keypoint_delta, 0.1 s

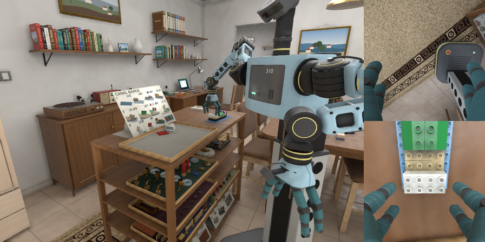R 210 347 1434, 1 100 0, 76 0 -65, 76, tips 19 -46 131, 19 46 131, -19 46 131, -19 -46 131. L 259 352 426, 0 100 0, -30 0 96, 112, tips 19 66 131, 19 -66 131, -19 -66 131, -19 66 131. Base. Camera 421, 0 27 96, 100 2 0

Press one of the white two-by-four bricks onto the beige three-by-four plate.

R502496500500499496494500502t500500500i500500500m500500500r500500500 L500500500 B500500500
